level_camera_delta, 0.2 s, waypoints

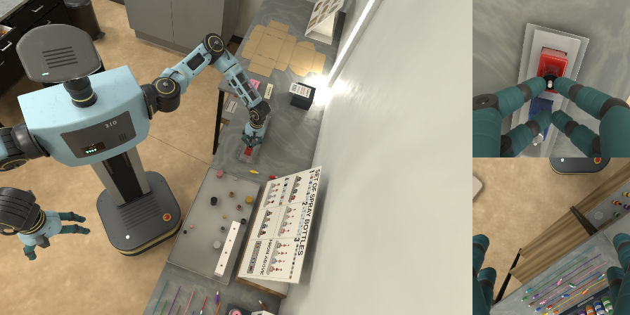R -371 799 190, 0 100 0, 85 0 52, 112, tips 19 -66 131, 19 66 131, -19 66 131, -19 -66 131. L 211 1104 739, 0 100 -1, -99 0 11, 6, tips 19 10 130, 19 -13 130, -19 -6 129, -19 7 129. Base. Camera 1198, 11 86 50, 99 -13 0

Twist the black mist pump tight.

R501500500500500500500 L509503498501549501494t500496499i500506497m500503499r500497499 B500500500
